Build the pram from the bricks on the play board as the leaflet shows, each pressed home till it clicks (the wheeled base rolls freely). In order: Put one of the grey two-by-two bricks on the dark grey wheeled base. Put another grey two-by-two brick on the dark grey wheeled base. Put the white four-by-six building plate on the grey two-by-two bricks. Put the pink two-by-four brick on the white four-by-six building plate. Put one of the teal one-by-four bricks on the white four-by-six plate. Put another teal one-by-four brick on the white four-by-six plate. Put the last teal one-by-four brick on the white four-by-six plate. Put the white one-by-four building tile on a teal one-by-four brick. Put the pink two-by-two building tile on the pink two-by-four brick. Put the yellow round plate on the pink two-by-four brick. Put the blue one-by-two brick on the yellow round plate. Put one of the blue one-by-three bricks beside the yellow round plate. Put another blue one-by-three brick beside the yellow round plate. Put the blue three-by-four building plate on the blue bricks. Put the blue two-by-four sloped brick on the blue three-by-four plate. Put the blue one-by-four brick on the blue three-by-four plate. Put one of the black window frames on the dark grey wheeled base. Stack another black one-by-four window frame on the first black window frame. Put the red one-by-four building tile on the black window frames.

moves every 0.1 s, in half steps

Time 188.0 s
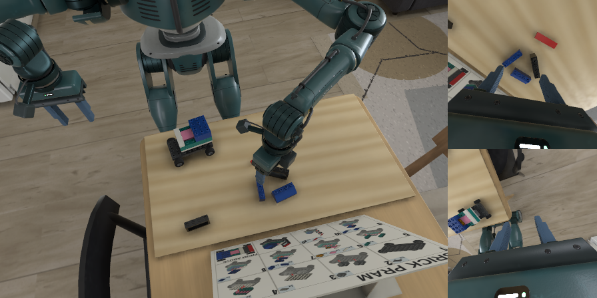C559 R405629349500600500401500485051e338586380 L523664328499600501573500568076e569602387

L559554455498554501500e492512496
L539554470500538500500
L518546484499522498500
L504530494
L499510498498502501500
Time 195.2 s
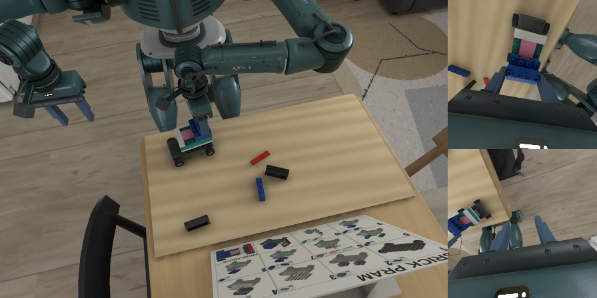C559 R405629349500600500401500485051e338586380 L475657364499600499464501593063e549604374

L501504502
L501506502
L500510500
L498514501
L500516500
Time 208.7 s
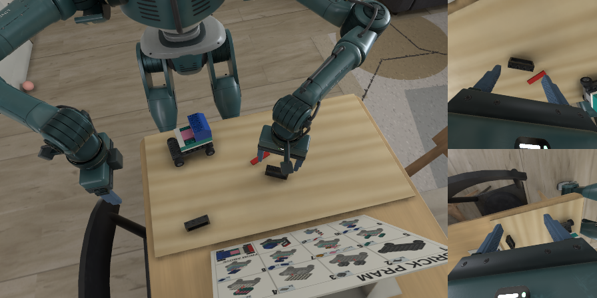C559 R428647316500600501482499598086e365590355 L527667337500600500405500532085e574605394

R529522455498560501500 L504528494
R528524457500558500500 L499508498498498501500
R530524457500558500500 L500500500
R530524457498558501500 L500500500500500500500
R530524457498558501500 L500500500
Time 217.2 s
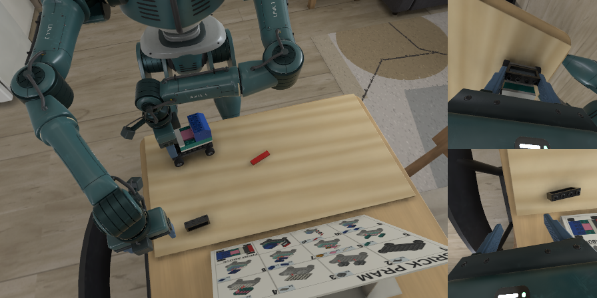C559 R449663286500600500594500533086e404599345 L451671355500600499464501593066e525610368

hold
hold
L500496500
L502480499
L502462499
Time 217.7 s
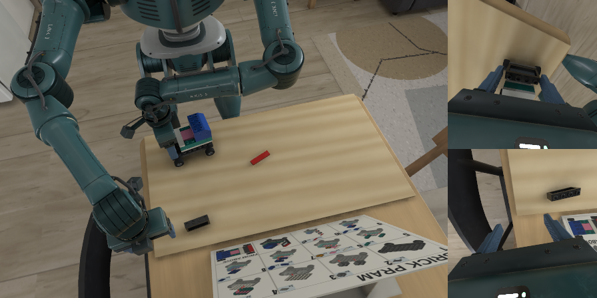C559 R449663286500600500594500533086e404599345 L451670355500600499464501593076e525609368

L499456498497510505500
L499458498496522508500
L497460499495532510500
L496464499493540511508
L497466499491542511500
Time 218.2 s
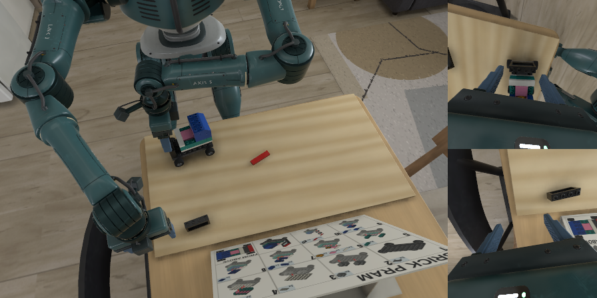C559 R449663286500600500594500533086e404599345 L451659355492600496485503599076e529604367

L497468499491542511500
L497466499489542512500
L500466500489542510500
L503466501489542510500
L505468503487542511500e532482506
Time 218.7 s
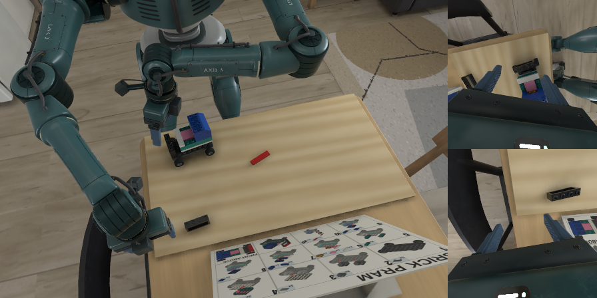C559 R449663286500600500594500533086e404599345 L451650354480598492523513596084e536601368

L509470503485540511500
L512470504484540509500
L515474506484540508500
L517480507482540508500
L522488510482540508500
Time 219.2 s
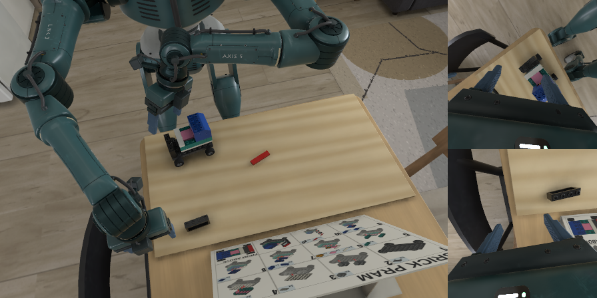C559 R449663286500600500594500533086e404599345 L454642356467594487555530578084e546598371

L525492511482540508500
L525496511479538507500
R501500502500498500460 L527498510477538507500
R500498519500488500460 L527500510479538507500
R500498538500474500460 L527502510477538506500
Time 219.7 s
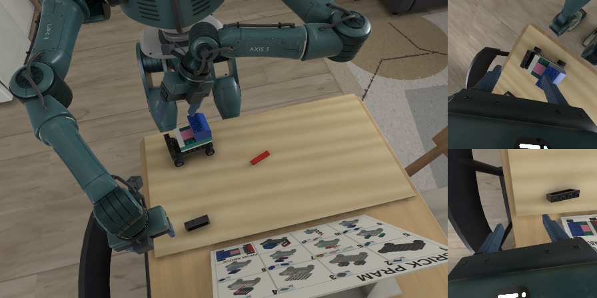C559 R450663287500600500593500537076e402599345 L461641358455588483575547547084e559600379

R500496559500460500460 L527502510474536504500
R501494573500450500460 L527500512474536504500
R501490582502444499460e441486507 L529500512474536504500
R503490581502444499461 L527500512474536504500
R503490581502444499500 L527500512472534505500
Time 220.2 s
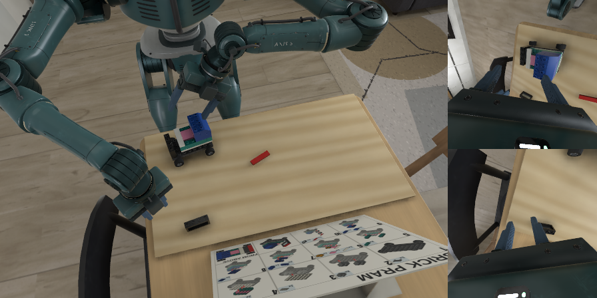C559 R450662304500600500572500570035e387596346 L467641361447582480582556511084e571602389

R504490583500444500500 L527502510470534506500
R502490583500446500500 L527502510470532504500
R502492583503446501500 L529502512470532504500
R501494582503444501500 L529502512469532502500
R501494582502444499500 L529504512467532502500
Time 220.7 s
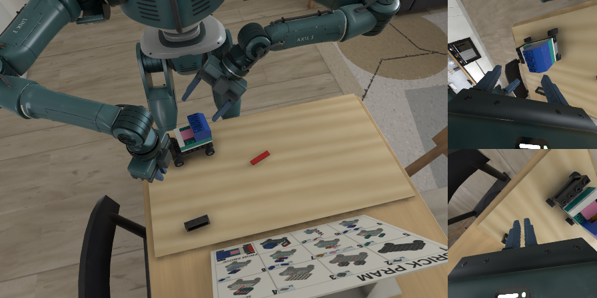C559 R451659326500600500529500596010e379595349 L475642364436573476577557470084e582603403

R501494582502444499500 L527502512467530502500
R502496583501444502500 L527502512467528502500
R502504583501444502500 L527506510465528501500
R502512575502450499500e498500501 L524508509465526501500
R500516552502466499500 L519510506473522500500
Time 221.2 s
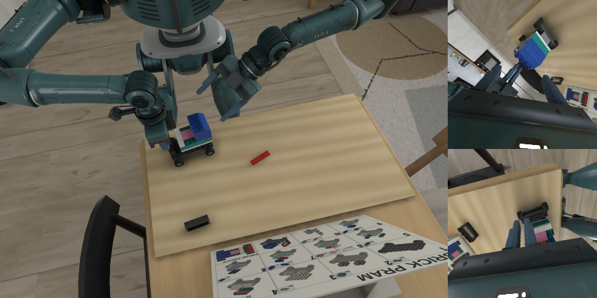C559 R451660350500600500473500596010e377595349 L483643367428563472561541432084e589602419

R502514525500484500500 L512510504481516500500
R502514514500494500500 L507510502484512501500e505496515
R502514512502496499500 L505510503484512501500e508468504
R499510509502496499500 L503508503485510501500e501440485
R499506503 L501508502487508500500e496424470
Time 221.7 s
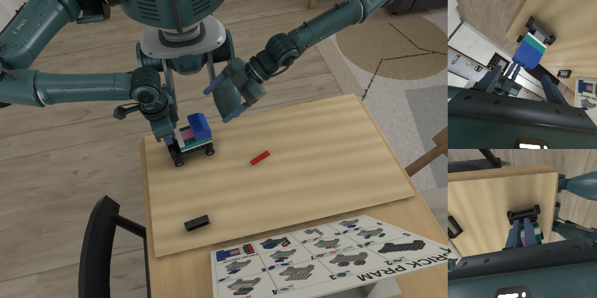C559 R451663355500600500464500593010e377596349 L485645368424558471552529420084e590596421

Re502500499 L503510501487508500500e491420465
L506512500489506499500e489436472
L506510500489506499500e490460482
R500498500 L503510501489506499500e493476485
L501510502489508499500e492490490
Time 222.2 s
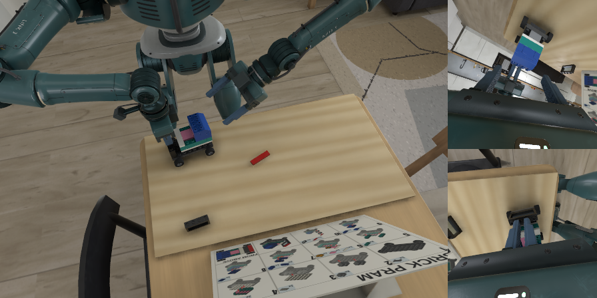C559 R451663355500600500464500593010e377596349 L485647368422555470547520414084e588581415

L501516502481512500500
L500524500470516499500
L500532500472516499500
L499534498481510500500
L499524498
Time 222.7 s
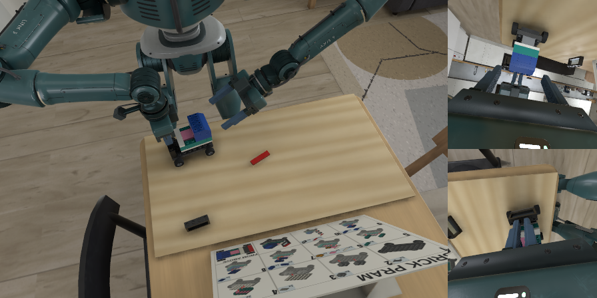C559 R451663355500600500464500593010e377596349 L485654369418548469536501407084e588588413

L500510500
L502502499500500500500
hold
L500500500
hold
hold
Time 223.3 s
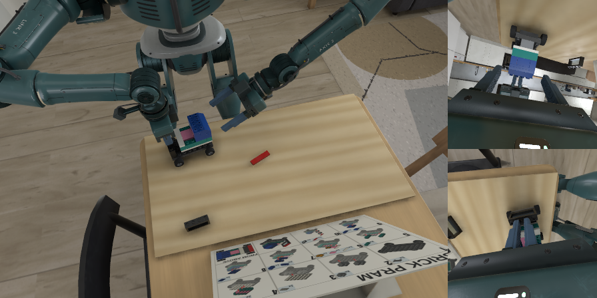C559 R451663355500600500464500593010e377596349 L485656369418548469536500407084e588589413

L495502497
L487504494498500501500
L476512491
L467518488
L461522485e484556478
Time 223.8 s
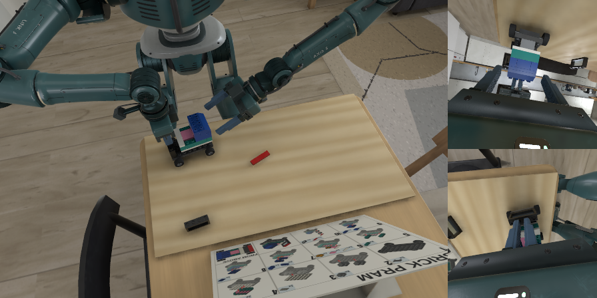C559 R451663355500600500464500593010e377596349 L481658367418548468536500407084e587598412

L459522484e481550473
L464518487e480544477
L476512491500500500500e485532486
L488506496
L495502497
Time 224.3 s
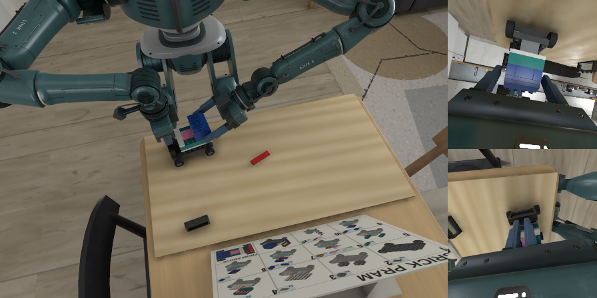C559 R451663355500600500464500593010e377596349 L473662364418548469536500407084e583608407

hold
hold
L502500499500500500475
hold
hold
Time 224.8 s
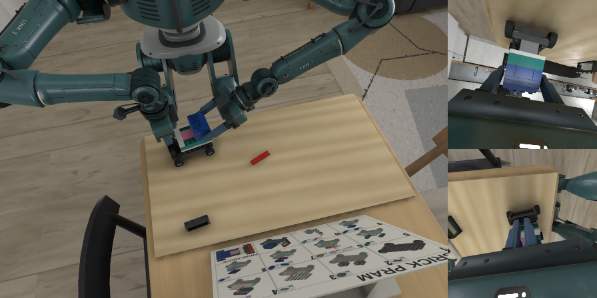C559 R451663355500600500464500593010e377596349 L473662364418548469536500407068e583608407

hold
hold
hold
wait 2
R500504500
R499508503
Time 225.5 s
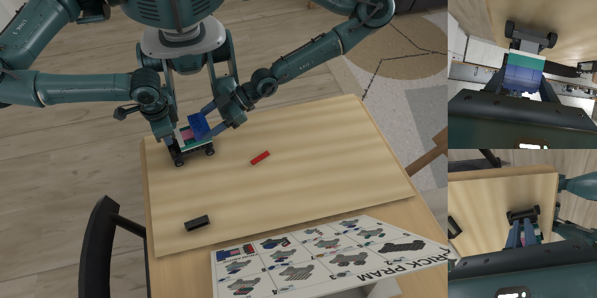C559 R451664355500600500464500593010e377596349 L473662364418548469536500407063e583608407

R499510503
R498510501
R497512499
R498512501
R498516501
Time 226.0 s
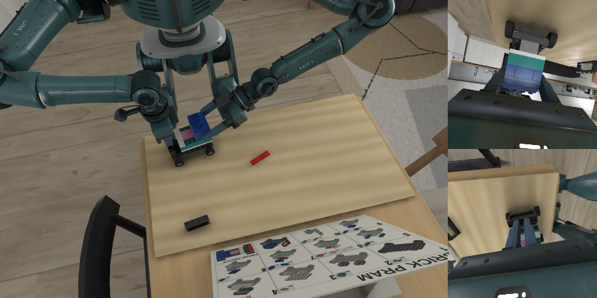C559 R451666355501600500464500593010e377597350 L473662364418548469536500407063e583608407

R498518501
hold
hold
hold
R498506501
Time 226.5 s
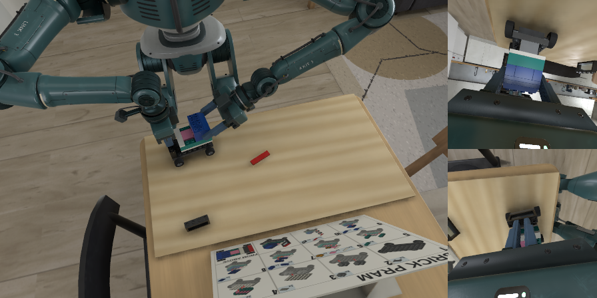C559 R451666355501600500464500593010e377598350 L473662364418548468536500407063e583608407

R498500501
R498496501
R499488498
R505476490500502500500
R510468478500508500500
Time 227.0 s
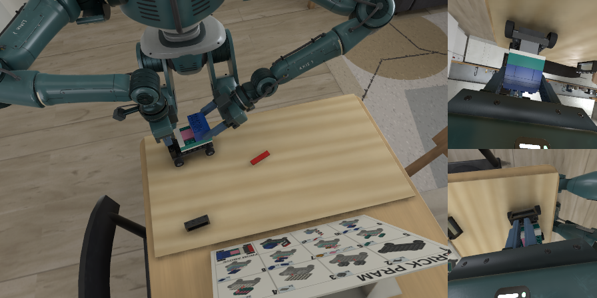C559 R451663354500600500465500594010e377597349 L473662364418548469536500407063e583608407

R516472459500528500500
R521482443500548500540
R525494435500556500540
R526502432500558500540
R528506430500558500540
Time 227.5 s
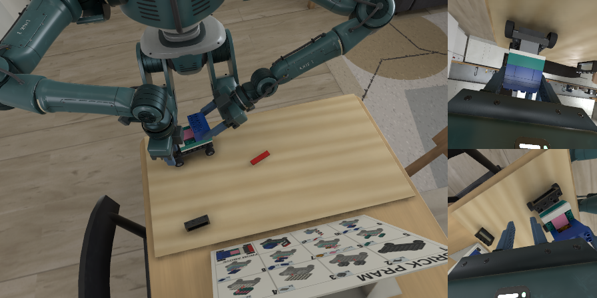C559 R457660338500600501510499600037e382596348 L473662364418548469536500407063e583608407

R528508430498558501540
R526508432498558501540
R527510434498558501535
R527510434500558500500
R527510434499558498500
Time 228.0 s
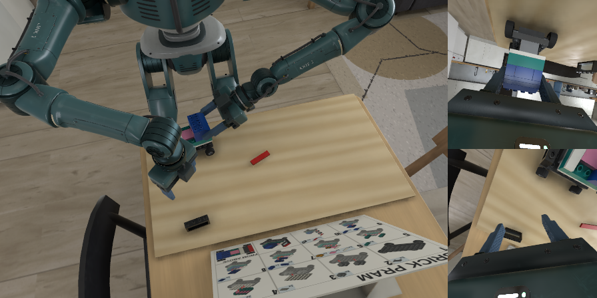C559 R464662321500600501556500583078e394598346 L473662364418548469536500407063e583608407

R525510435497558499500
R525512435498558501500
R526518437498556501500
R523524442498554501500
R517532456498540501500
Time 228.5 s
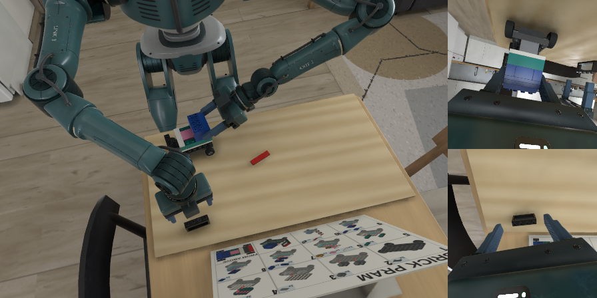C559 R471667303500600501592500540086e408601345 L473662364418548469536500407063e583608407

R512536471497524499500
R506526485497512499500
hold
hold
hold
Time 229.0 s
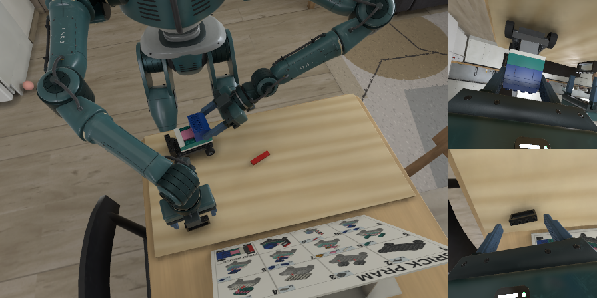C559 R472671301500600500594500533086e413603346 L473662364418548469536500407063e583608407

R499500498
hold
hold
R504508499500498500500
R505516496
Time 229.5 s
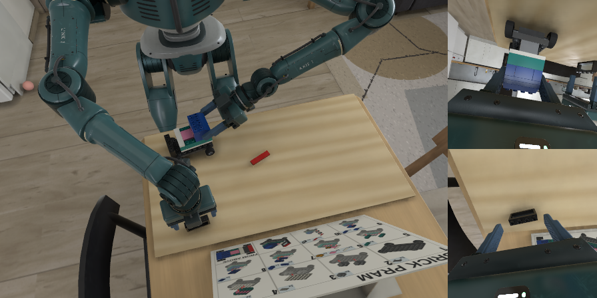C559 R472672300500600500594500534086e414604346 L473662364418548469536500407063e583608407

R503526497
R502530499
R502530499
R499526498
R500518500
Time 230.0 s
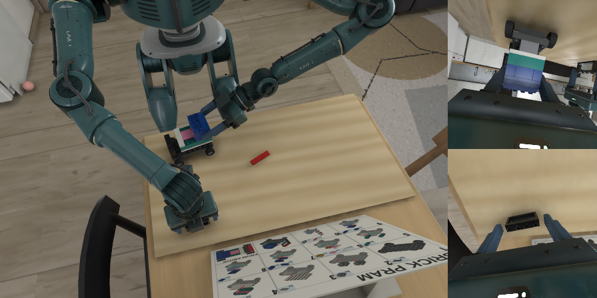C559 R472679300500600500594500534086e417607348 L473662364418548469536500407063e583608407

R500510500
hold
hold
R500498500500498500466
hold
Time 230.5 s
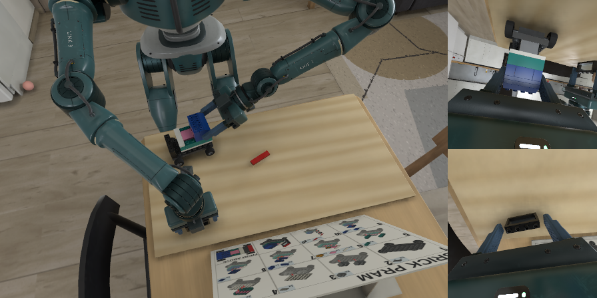C559 R473680300500600500594500534084e417608348 L473662364418548469536500407063e583608407

R500500500
hold
hold
hold
hold
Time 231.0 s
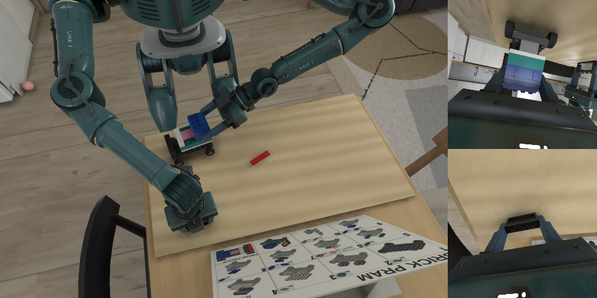C559 R473680300500600500594500534063e417608348 L473662364418548469536500407063e583608407

hold
hold
hold
R498482507500498500500
R493462517500492500500
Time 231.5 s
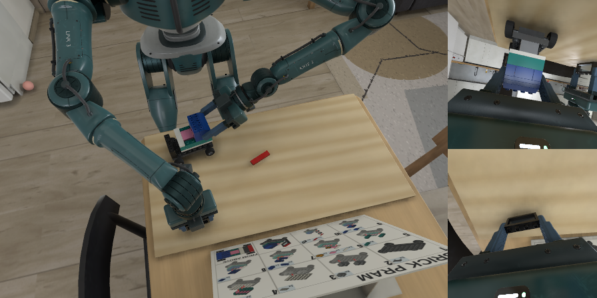C559 R472679301500600500594500535063e416607348 L473662364418548469536500407063e583608407

R488452533500474500500
R483452550502454499500
R476456562503442501500
R474462568503440501500e439470495
R472468570500442500500
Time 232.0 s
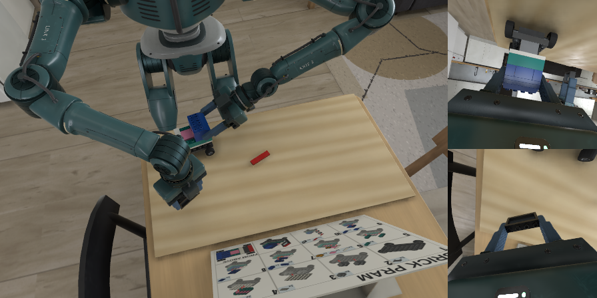C559 R467666316500600499569500573063e400600345 L473662364418548469536500407063e583608407

R474470569502442499500
R476470569503442501500
R476470569503442501500
R474470569500442500500
R474472569500442500500
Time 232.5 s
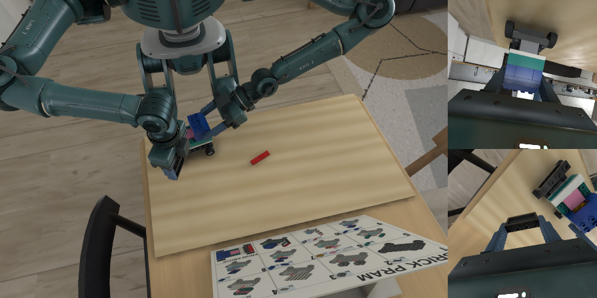C559 R460658334500600499522501598063e387595346 L473662364418548469536500407063e583608407

R473474572503440501500
R473478572503442501500
R471488573503442501500
R474502568500444500500
R481520550500460500500
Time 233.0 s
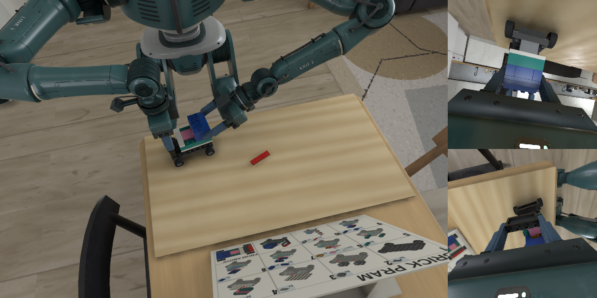C559 R453655353500600499470501595063e379593349 L473662364418548469536500407063e583608407

R491534530502476499500
R496530512
R499516503
R500508500
R499504498
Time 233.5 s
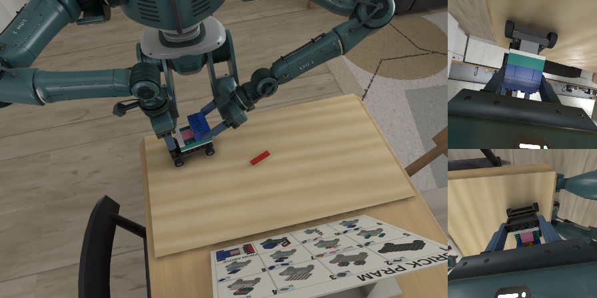C559 R452660355501600500464500593063e378596349 L473662364418548469536500407063e583608407

R499502498
hold
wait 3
R500498500
R500496500
R498496501
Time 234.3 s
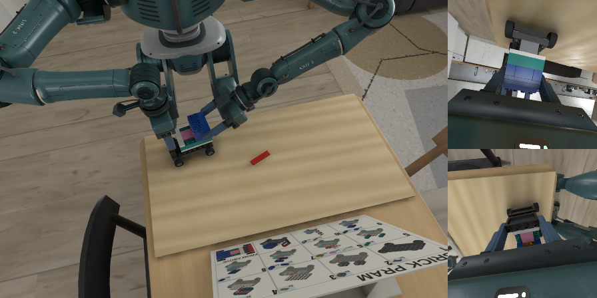C559 R452660355501600500464500593063e377596349 L473662364418548469536500407063e583608407

R496500499
R496504499
R498506501
R500508500
R502508499
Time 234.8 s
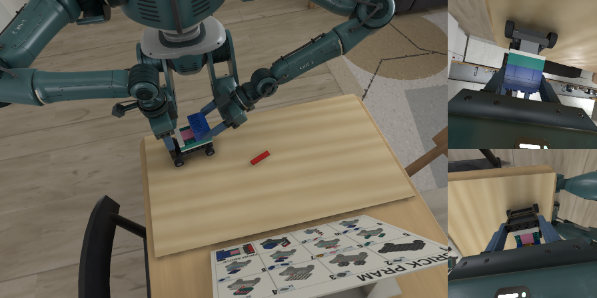C559 R451661355501600500464500593063e377596349 L473662364418548469536500407063e583608407

hold
hold
hold
hold
hold
R499510498
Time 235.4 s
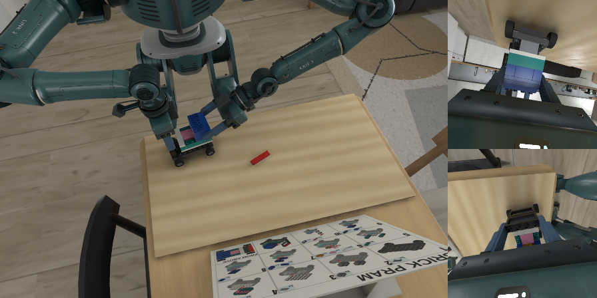C559 R451661355500600500464500593063e377596349 L473662364418548468536500407063e583608407

R499514498
R499516498
R499514498
hold
R497514499
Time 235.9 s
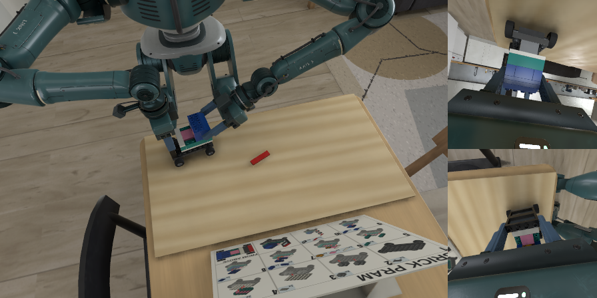C559 R451662355501600500464500593063e377597349 L473662364418548468536500407063e583608407

hold
hold
hold
R499508498
R499504498
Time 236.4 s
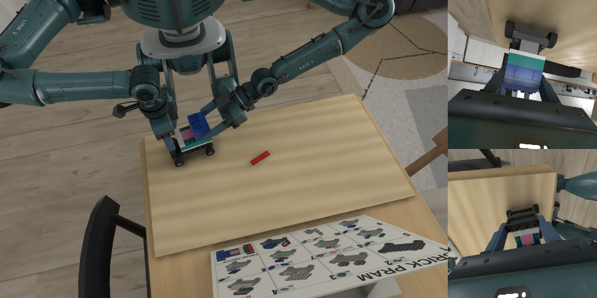C559 R451662355500600500464500593063e377597349 L473662364418548468536500407063e583608407

R499502498
R499500498500500500514 L500500500500500500521
R499500498500500500513
hold
R500500500
